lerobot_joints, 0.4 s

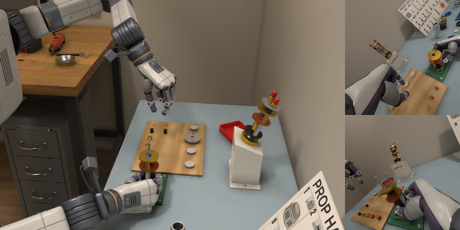R joints 22 50 -41 106 95 -16 27, 539 -107 864, 5 93 -36, 99 -1 12, 7, tips 22 31 124, 17 63 125, 6 43 72, -10 40 64, -21 39 58. L joints 106 37 -103 112 69 -58 58, 544 58 973, 2 -1 -100, -90 43 -3, 9, tips 15 -30 124, 15 -63 125, 7 -43 74, -10 -40 66, -21 -39 59. Torso joints 629. Base. Camera 677 -840 1475, -9 86 -50, 99 11 1
{"right_j1.pos": 21.7, "right_j2.pos": 50.4, "right_j3.pos": -41.0, "right_j4.pos": 106.4, "right_j5.pos": 94.5, "right_j6.pos": -15.8, "right_j7.pos": 27.4, "right_grip.pos": 8, "right_thumb_x.pos": 22.1, "right_thumb_y.pos": 30.9, "right_thumb_z.pos": 123.7, "right_index_x.pos": 16.9, "right_index_y.pos": 63.0, "right_index_z.pos": 125.0, "right_middle_x.pos": 5.8, "right_middle_y.pos": 43.4, "right_middle_z.pos": 72.1, "right_ring_x.pos": -10.1, "right_ring_y.pos": 40.0, "right_ring_z.pos": 64.5, "right_little_x.pos": -21.1, "right_little_y.pos": 38.9, "right_little_z.pos": 58.2, "left_j1.pos": 106.3, "left_j2.pos": 37.5, "left_j3.pos": -103.4, "left_j4.pos": 112.5, "left_j5.pos": 68.6, "left_j6.pos": -58.1, "left_j7.pos": 58.5, "left_grip.pos": 9, "left_thumb_x.pos": 15.2, "left_thumb_y.pos": -29.6, "left_thumb_z.pos": 124.2, "left_index_x.pos": 15.2, "left_index_y.pos": -63.3, "left_index_z.pos": 125.0, "left_middle_x.pos": 6.6, "left_middle_y.pos": -43.3, "left_middle_z.pos": 73.9, "left_ring_x.pos": -9.9, "left_ring_y.pos": -40.5, "left_ring_z.pos": 65.6, "left_little_x.pos": -21.5, "left_little_y.pos": -39.1, "left_little_z.pos": 59.4, "t1.pos": 628.7, "forward.pos": 0.0, "left.pos": 0.0, "turn_left.pos": 0.0}

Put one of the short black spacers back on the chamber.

{"right_j1.pos": 21.7, "right_j2.pos": 50.0, "right_j3.pos": -41.7, "right_j4.pos": 105.3, "right_j5.pos": 94.0, "right_j6.pos": -16.4, "right_j7.pos": 27.2, "right_grip.pos": 9, "right_thumb_x.pos": 14.8, "right_thumb_y.pos": 29.6, "right_thumb_z.pos": 123.9, "right_index_x.pos": 15.0, "right_index_y.pos": 63.4, "right_index_z.pos": 125.1, "right_middle_x.pos": 6.2, "right_middle_y.pos": 43.4, "right_middle_z.pos": 71.9, "right_ring_x.pos": -10.3, "right_ring_y.pos": 40.2, "right_ring_z.pos": 64.3, "right_little_x.pos": -21.0, "right_little_y.pos": 39.3, "right_little_z.pos": 57.6, "left_j1.pos": 102.1, "left_j2.pos": 44.9, "left_j3.pos": -109.0, "left_j4.pos": 117.3, "left_j5.pos": 54.4, "left_j6.pos": -64.8, "left_j7.pos": 78.5, "left_grip.pos": 11, "left_thumb_x.pos": 15.0, "left_thumb_y.pos": -28.6, "left_thumb_z.pos": 124.6, "left_index_x.pos": 14.7, "left_index_y.pos": -65.2, "left_index_z.pos": 125.3, "left_middle_x.pos": 6.5, "left_middle_y.pos": -43.3, "left_middle_z.pos": 74.1, "left_ring_x.pos": -10.0, "left_ring_y.pos": -40.6, "left_ring_z.pos": 66.0, "left_little_x.pos": -21.3, "left_little_y.pos": -39.1, "left_little_z.pos": 59.9, "t1.pos": 627.7, "forward.pos": -0.1, "left.pos": 0.0, "turn_left.pos": 0.0}
